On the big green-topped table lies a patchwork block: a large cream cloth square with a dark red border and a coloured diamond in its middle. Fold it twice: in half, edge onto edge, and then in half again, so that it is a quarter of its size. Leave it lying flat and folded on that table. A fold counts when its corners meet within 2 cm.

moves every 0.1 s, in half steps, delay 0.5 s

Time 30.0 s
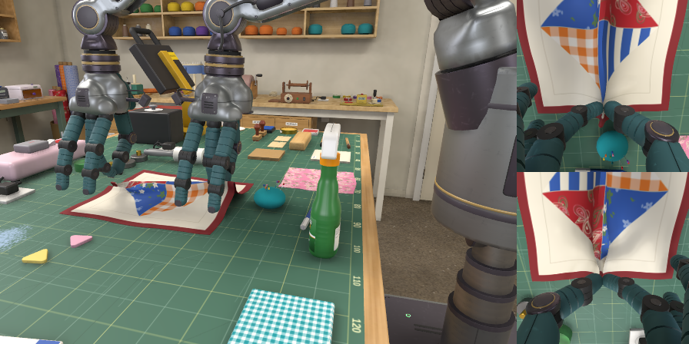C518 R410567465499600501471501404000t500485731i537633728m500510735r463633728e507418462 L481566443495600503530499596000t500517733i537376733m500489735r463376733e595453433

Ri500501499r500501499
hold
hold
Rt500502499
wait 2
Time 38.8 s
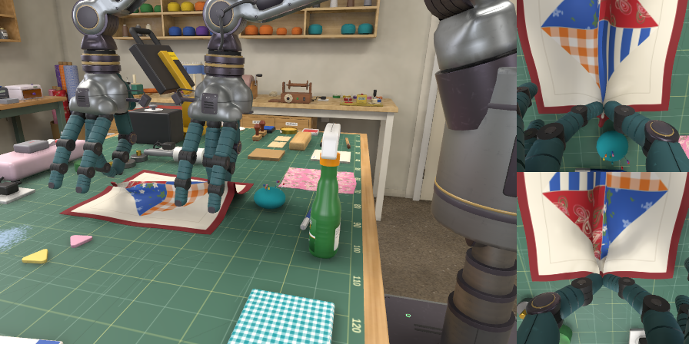C518 R410567464499600501470501404000t500486731i537646721m500511734r463646721e507418462 L481567443495600503530499596000t500517733i537376733m500489735r463376733e595453433

R503518503t500501500m500499500
R504514502
R503508500t500498500m500502500
R503502500t500492500m500507500
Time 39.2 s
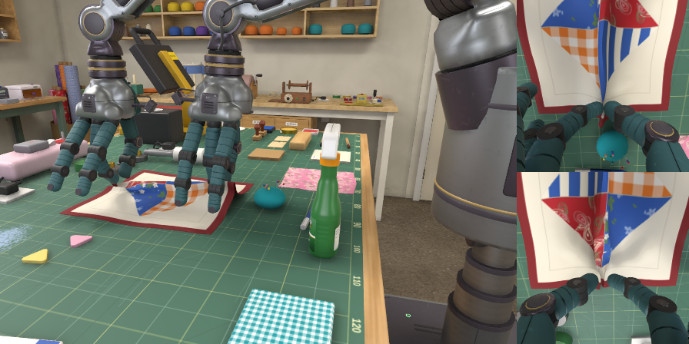C518 R414571464498600501470501404017t500476732i537664707m500521735r463664707e507418462 L481566443495600503530499596000t500517733i537376733m500489735r463376733e595453433

Rt500486500m500514500
Rt500484500m500515500
Rt500486500m500513500
Rt500490501m500509501
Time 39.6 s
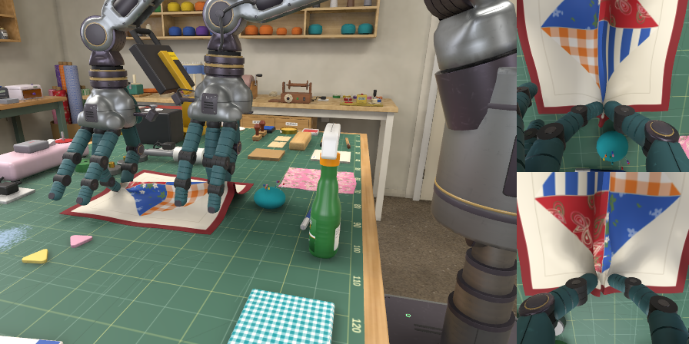C518 R414576464499600502471501404016t500477732i537664706m500521735r463664706e506421462 L481567443495600503530499596000t500517733i537376733m500489735r463376733e595453433

Rm500506501
Rt500505499i500496503m500492498r500496503
Rt500516496i500490508m500477493r500490508
Rt500524493i500490508m500465488r500490508
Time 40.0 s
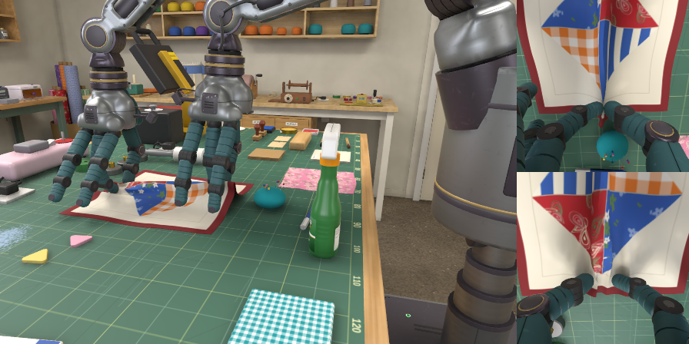C518 R414576464498600502470501404040t500464731i537664706m500532734r463664706e506421462 L481566443495600503530499596000t500517733i537376733m500489735r463376733e595453433

Rt500521494i500490508r500490508
Rt500492504i500508494m500517507r500508494
Rt500485506
Rt500485505
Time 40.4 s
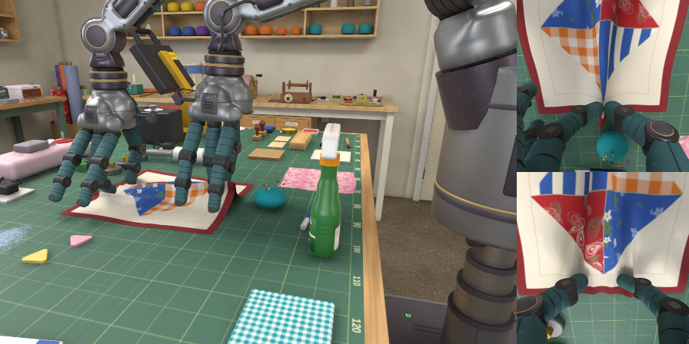C518 R414576464498600502470501404044t500461731i537662708m500533733r463662708e506421462 L481566443495600503530499596000t500517733i537376733m500489735r463376733e595453433

Rt500491502
Rt500494501m500505501
Rt500494501m500506501
Rm500507501
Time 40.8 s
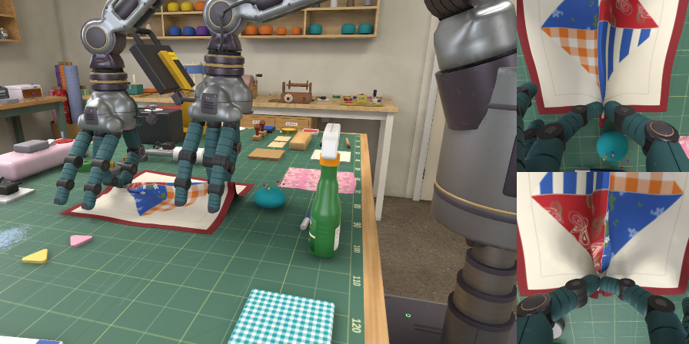C518 R414577464499600502471501404014t500475729i537659711m500517730r463659711e506421462 L481567443495600503530499596000t500517733i537376733m500489735r463376733e595453433

Rt500495501
Rt500496501m500505501
Rt500496502
hold
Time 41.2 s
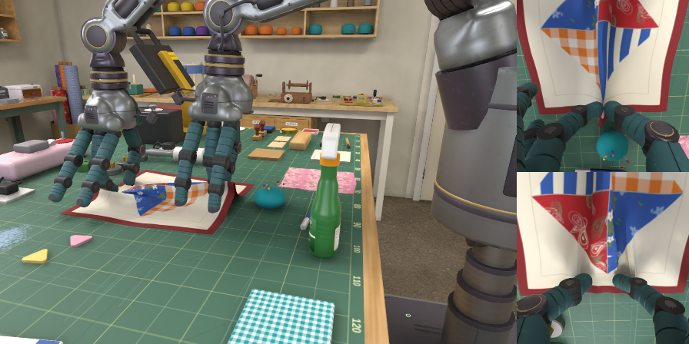C518 R414576464498600501471501404037t500465731i537664707m500530734r463664707e506421462 L481566443495600503530499596000t500517733i537376733m500489735r463376733e595453433

Rm500504502
hold
Rt500498501m500502501
hold
Rm500502501
hold
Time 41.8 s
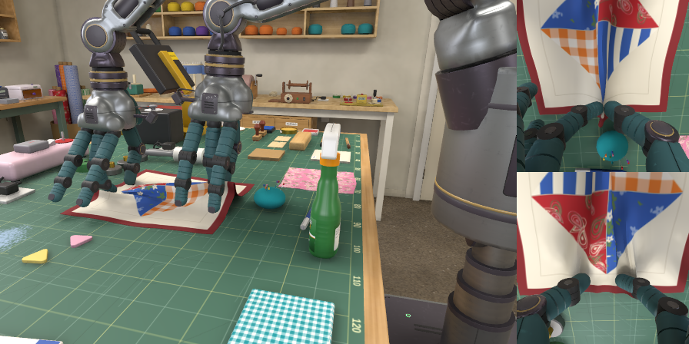C518 R413576464498600502471501404045t500462732i537664707m500535735r463664707e506421462 L481566443495600503530499596000t500517733i537376733m500489735r463376733e595453433

Rt500499500m500501500
hold
hold
Rt500499500m500500501
hold
hold
hold
Rt500501500
Rm500499500
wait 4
R503494503
R504486502t500504500m500496500
R507482499t500505499i500499501m500492498r500499501
R510484494t500514496i500495504m500480493r500495504
R513492491t500502500i500500499m500499500r500499500e497514487
R512502492i500501498m500505502r500501498
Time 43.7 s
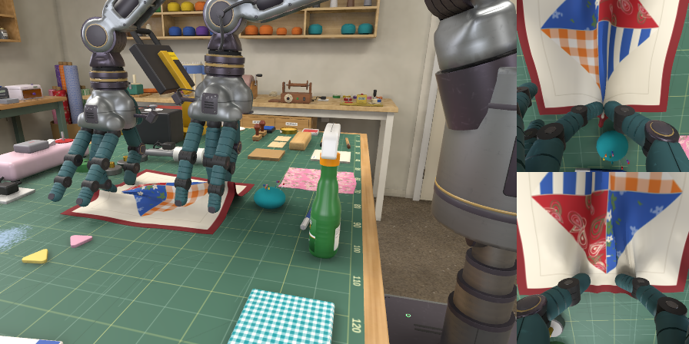C518 R413576464498600501471501404043t500463732i537664707m500534735r463664707e506421462 L481566443495600503530499596000t500517733i537376733m500489735r463376733e595453433

R507506496t500495502 L507496502
R501506502i500502499
R501506502
R504504502r500501500
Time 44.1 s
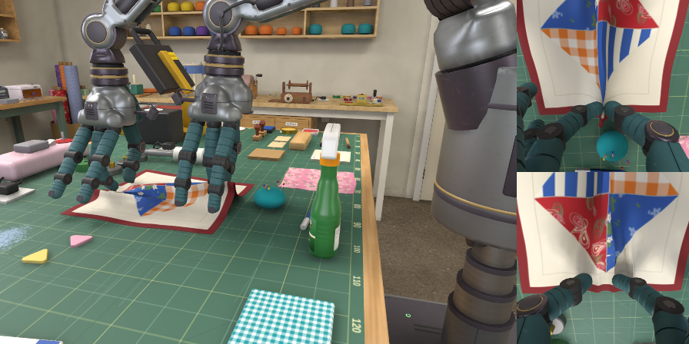C518 R415574463498600501470501404022t500471730i537661709m500521731r463661709e507418461 L481566443495600503530499596000t500517733i537376733m500489735r463376733e595453433

R504500502
Rt500501500
Rt500504499i500498502m500494498r500496503
Rt500508497i500493506m500488496r500491508
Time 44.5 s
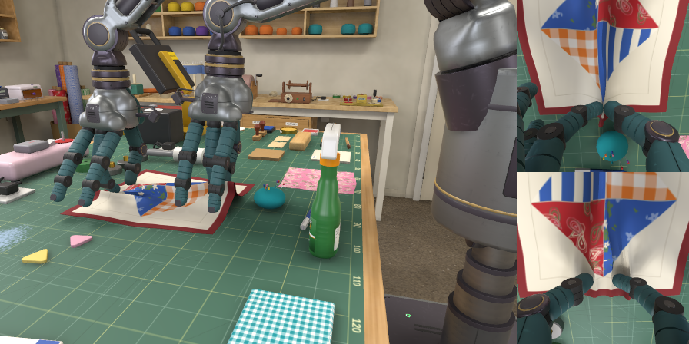C518 R415576462499600501470501404034t500468732i537665706m500530735r463664706e507420460 L481566443495600503530499596000t500517733i537376733m500489735r463376733e595453433

Rt500511497i500488510m500484495r500490508
Rt500511497i500489509m500485495r500490508
Rt500512496i500490508m500484494r500490508
Rt500509498i500490507m500489497r500490507
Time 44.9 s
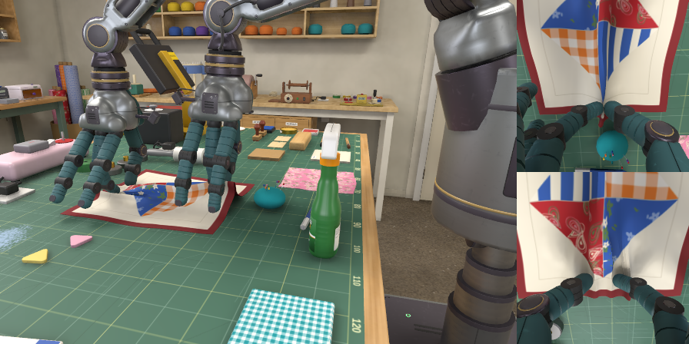C518 R415576462498600502471501404033t500468732i537664707m500530734r463665706e507420460 L481566443495600503530499596000t500517733i537376733m500489735r463376733e595453433

Rt500505499i500489507m500496500r500489507
Rt500500501i500491506m500503503r500489507
Rt500499502i500490506m500505504r500489506
Rt500498502i500491505m500506503r500489506
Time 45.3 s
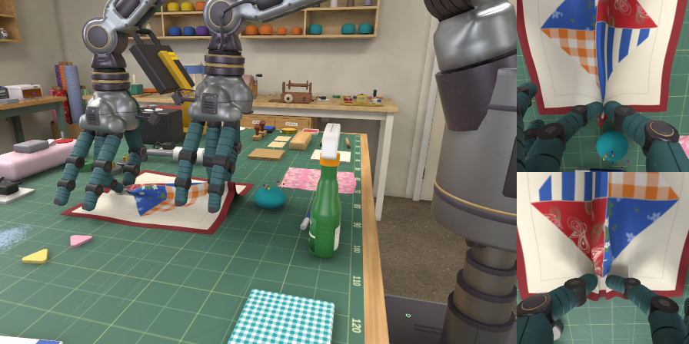C518 R415577462499600502471501404006t500479729i537653716m500513729r463653716e507420460 L481566443495600503530499596000t500517733i537376733m500489735r463376733e595453433

Rt500498502i500496502m500506503
Ri500501499r500499500
Ri500506496m500504502r500508496
Rt500498501i500510494r500513493
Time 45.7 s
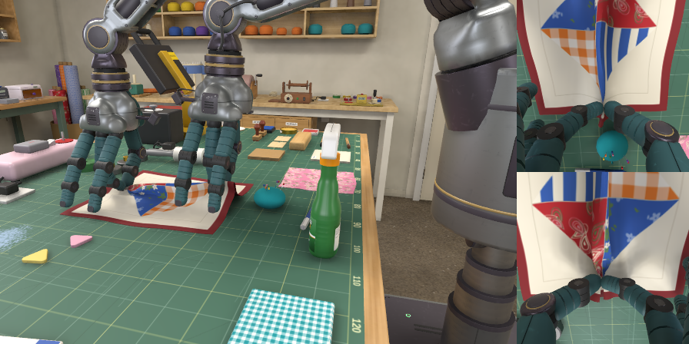C518 R415577462499600502471501404000t500482728i537641724m500509729r463640724e507420460 L481566443495600503530499596000t500517733i537376733m500489735r463376733e595453433

Ri500512492m500503501r500515491
Rt500498501i500512492r500512492
Ri500510493m500503501r500510493
Rt500498501i500508494r500508494
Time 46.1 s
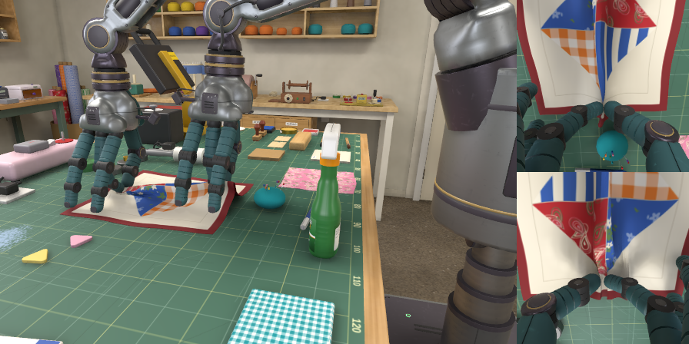C518 R415576462498600502471501404005t500481730i537636727m500515732r463632728e507420460 L481566443495600503530499596000t500517733i537376733m500489735r463376733e595453433

Ri500506495r500507495
Rt500498501i500505496r500506496
Ri500504497r500504497
Ri500503498m500502501r500502498
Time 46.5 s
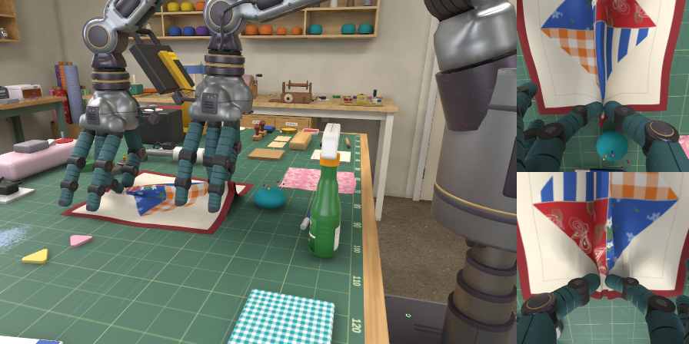C518 R415576462498600501471501404007t500481730i537649718m500516733r463649719e507420460 L481566443495600503530499596000t500517733i537376733m500489735r463376733e595453433

Ri500502498r500502498
hold
Ri500501499m500502501
Rt500498501
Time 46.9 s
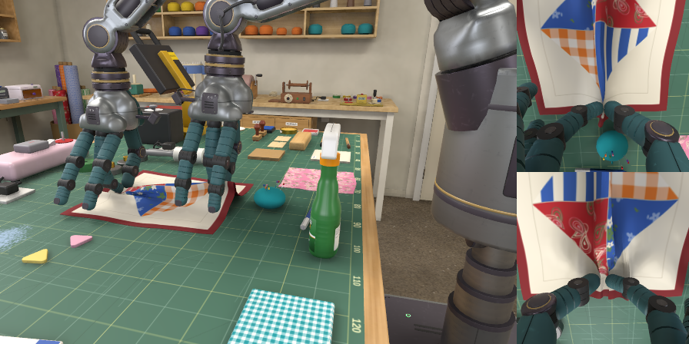C518 R415576462498600501471501404008t500480731i537658712m500517733r463658712e507420460 L481566443495600503530499596000t500517733i537376733m500489735r463376733e595453433

Ri500501499
hold
Rr500501499
hold
hold
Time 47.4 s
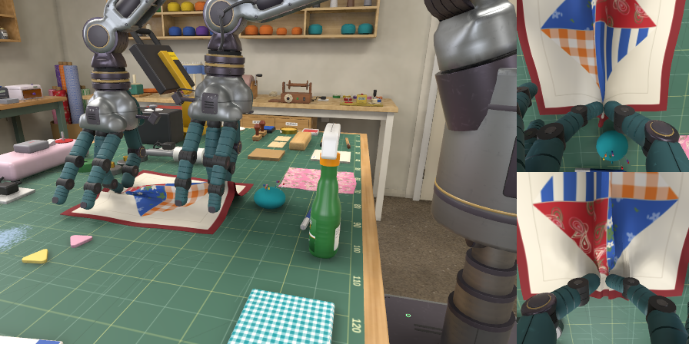C518 R415576462498600502471501404009t500480731i537660709m500517733r463661710e507420460 L481566443495600503530499596000t500517733i537376733m500489735r463376733e595453433

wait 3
Ri500501500
hold
hold
Ri500500499
Ri500500499
hold
Ri500501500
Ri500500501
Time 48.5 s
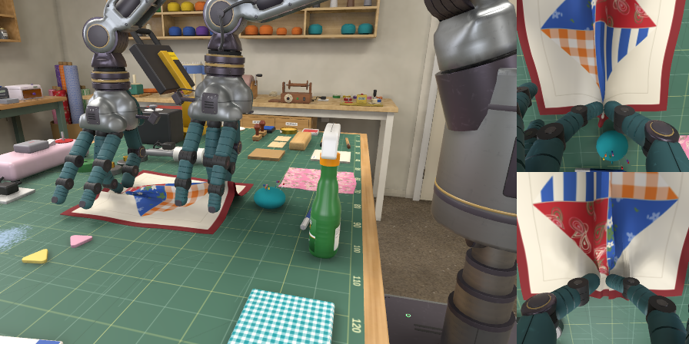C518 R415576462498600502471501404009t500480731i537662709m500517733r463661709e507420460 L481566443495600503530499596000t500517733i537376733m500489735r463376733e595453433

hold
hold
Ri500500499
hold
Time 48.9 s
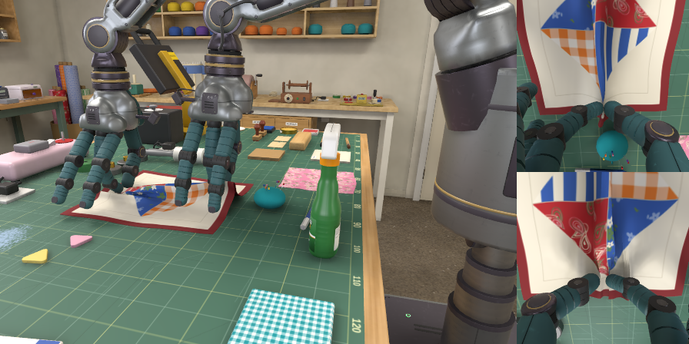C518 R415576462498600502471501404009t500480731i537662708m500517733r463661709e507420460 L481566443495600503530499596000t500517733i537376733m500489735r463376733e595453433

Ri500501499
hold
hold
hold
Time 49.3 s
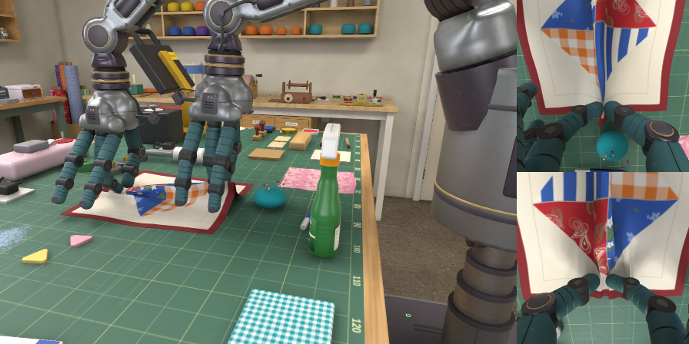C518 R415576462498600502471501404009t500480731i537661709m500517733r463661709e507420460 L481566443495600503530499596000t500517733i537376733m500489735r463376733e595453433

hold
hold
hold
hold
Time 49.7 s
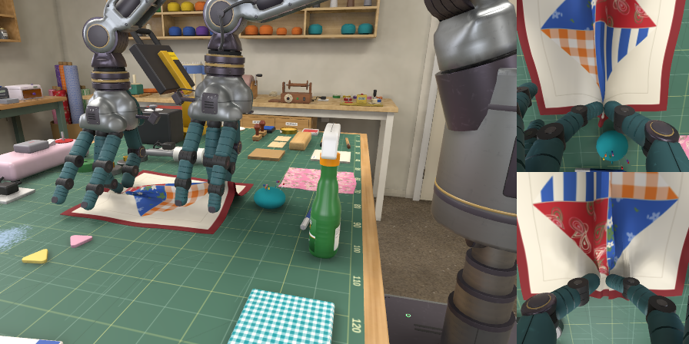C518 R415576462498600502471501404009t500480731i537659711m500517733r463661709e507420460 L481566443495600503530499596000t500517733i537376733m500489735r463376733e595453433

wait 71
R504492502i500504496m500502501
R504486502t500497501i500505496m500504501r500501499
R503486500t500495501i500506495m500505501r500503498
Rt500495500m500505500r500503497 Le498534501
Rt500496500i500502498m500503500
Re492520499 Le498538504
Ri500502498
Re493518501 Le498536507
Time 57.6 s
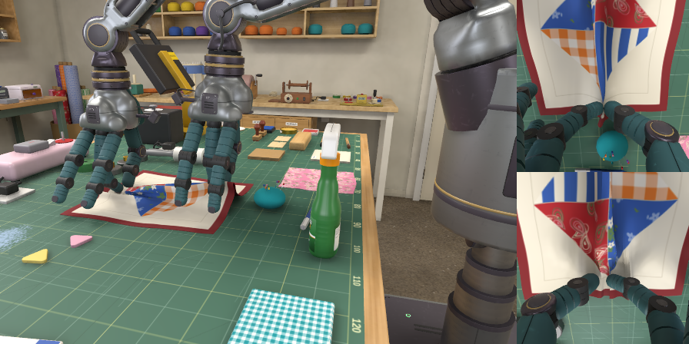C518 R416575462498600501471501404013t500478732i537661710m500520734r463661709e507418460 L481567443495600503530499596000t500517733i537376733m500489735r463376733e595453433

hold
R503492503t500496500m500505500e493518501 L508494501e499532511
R501484502t500492500m500509500 L505484503
R501476502 L504472502
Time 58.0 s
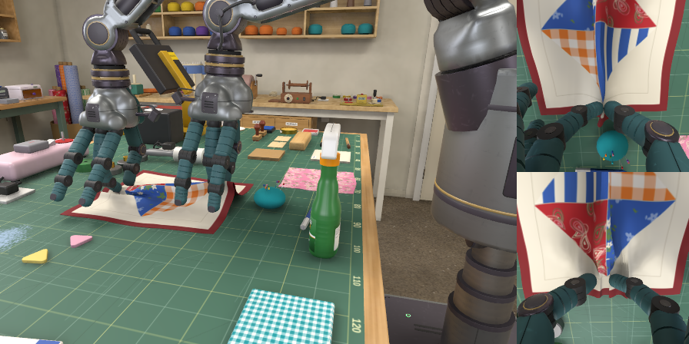C518 R415575462499600502470501404021t500474732i537662709m500523734r463664707e507419460 L481566443495600502530499595000t500517733i537376733m500489735r463376733e596456430

R498470501 L503454503
R495472504 L504444505
R495478504 L502444506
R495484504 L501444504
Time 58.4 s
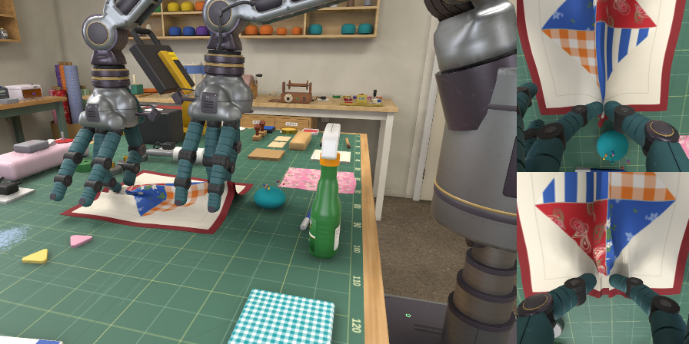C518 R415574462499600502470501404025t500472732i537662709m500525734r463664706e507418460 L481566443495600503530499595000t500517733i537376733m500489735r463376733e596458428

L503444503
L504448502
L507460505
L508474503
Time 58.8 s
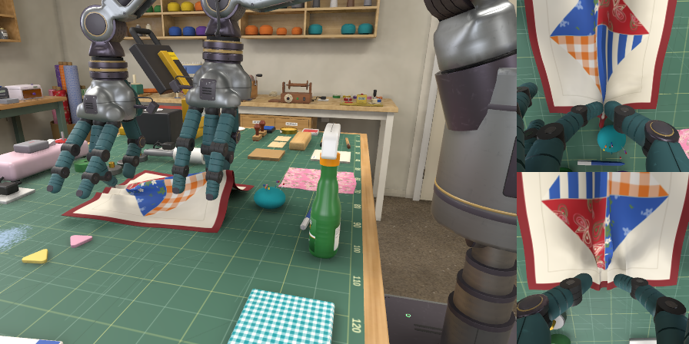C518 R414569463498600501471501404038t500466732i537662709m500532734r463664706e508416460 L480557443494600502530499596000t500517733i537376733m500489735r463376733e596453429

L510486502
hold
hold
hold
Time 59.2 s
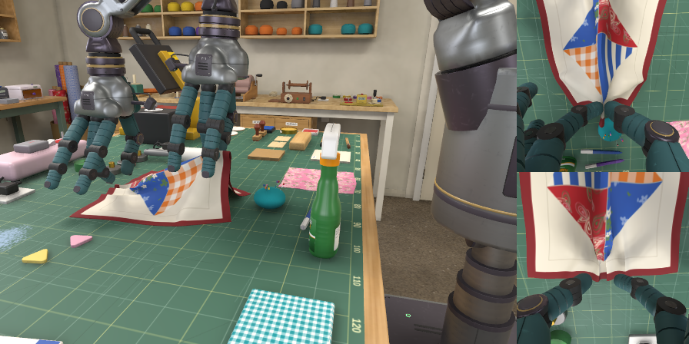C518 R413568463499600501470501404038t500466732i537662709m500532734r463664706e508416461 L478546443494600503530499596000t500517733i537376733m500489735r463376733e596450432

hold
L510496502
hold
hold
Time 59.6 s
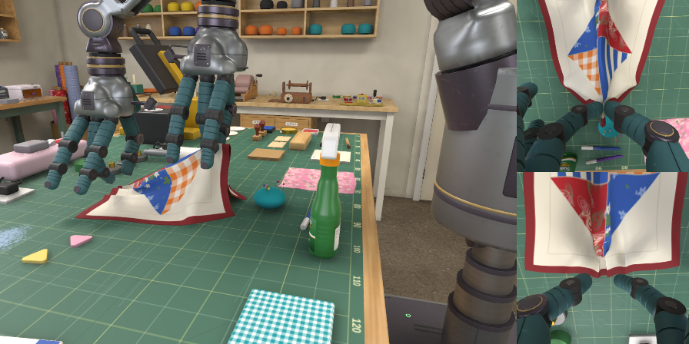C518 R413568463499600501470501404038t500466732i537662709m500532734r463664706e508416461 L478544443495600503530499596000t500517733i537376733m500489735r463376733e595450433

hold
hold
hold
hold
hold
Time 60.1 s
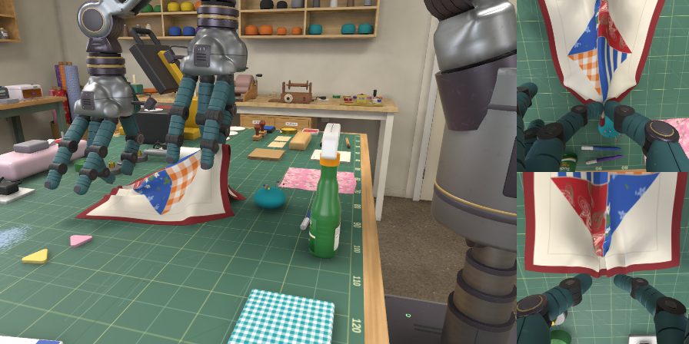C518 R413568463499600501471501404038t500466732i537662709m500532734r463664706e508416461 L478544443495600503530499595000t500517733i537376733m500489735r463376733e595450434

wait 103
R508492501499500493500t500494500m500506500
R516490497498500486500t500493500m500507500
R522490495496500480500
R529490494495500473500t500496500
R537494494495500470500
R542502493494500471500
R543510492495500475500
R540516492496500480500
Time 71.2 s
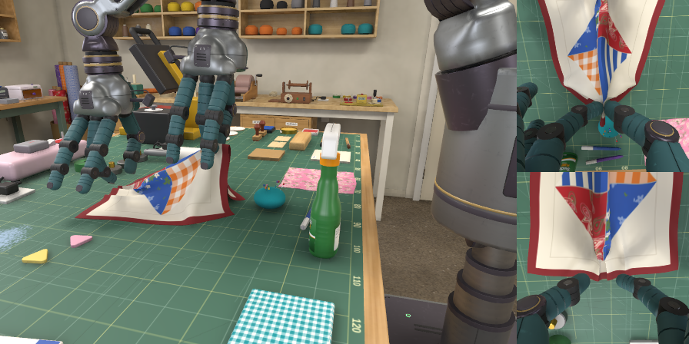C518 R416567462508600500471502404049t500460732i537662709m500538734r463664706e506420461 L478544444494600503530499595000t500517733i537376733m500489735r463376733e595450434

R536520493497500487500e485562516
R530522495498500491500e492546518
R521516497
R517510499
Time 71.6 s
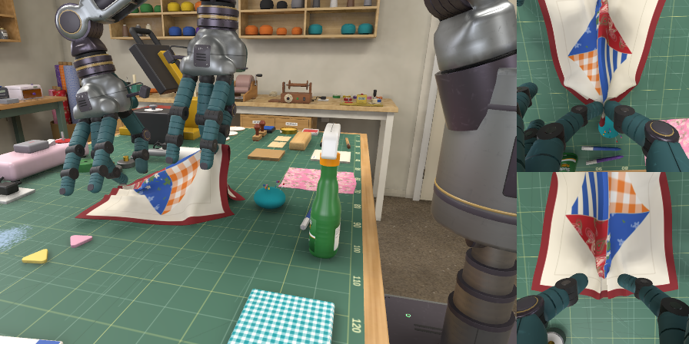C518 R425568460527596497472505404052t500458732i537662709m500539734r463664706e502433463 L478544443494600502530499596000t500517733i537376733m500489735r463376733e595450433

R510502499
hold
hold
R504496502
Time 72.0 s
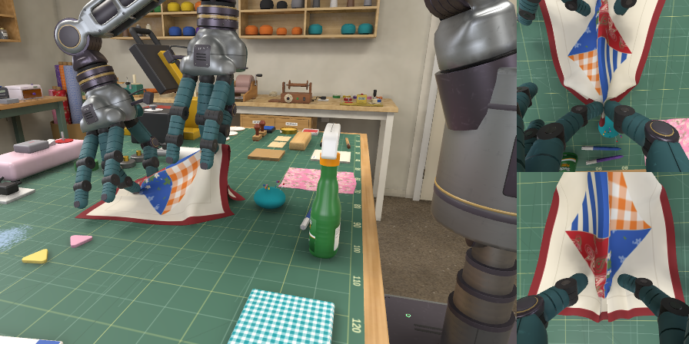C518 R431573458534594496473505404052t500458732i537662709m500539734r463664706e501438465 L478544444495600503530499595000t500517733i537376733m500489735r463376733e595450434

hold
hold
hold
hold
